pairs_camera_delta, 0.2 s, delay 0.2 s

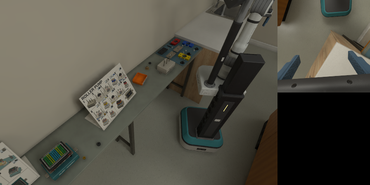R 988 -573 1389, 0 66 75, -99 -8 7, 106. Base. Camera 1947, 0 -66 -75

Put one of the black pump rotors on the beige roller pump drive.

position x=-82 y=+11 z=+45 rotation rx=+0.0 ry=-5.6 rz=-6.8 grip=-54 | base forward=+1 left=+0 turn_left=+0.0
